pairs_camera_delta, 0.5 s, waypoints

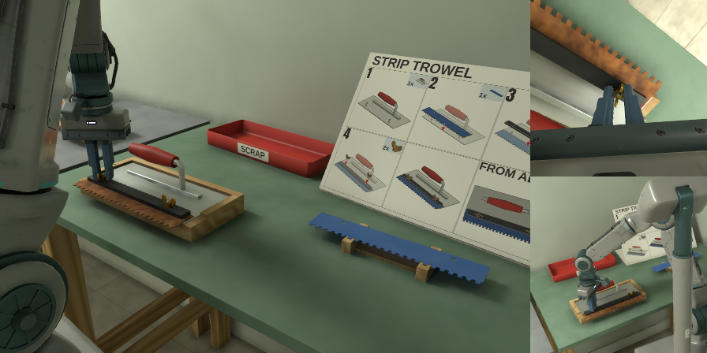R -309 -7 855, -1 92 40, -100 1 -4, 12. Base. Camera 396, 1 -92 -40

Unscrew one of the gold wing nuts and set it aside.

position x=+0 y=+0 z=-1 rotation rx=+1.1 ry=-64.0 rz=-27.9 grip=-4 | base forward=+0 left=+0 turn_left=+0.0
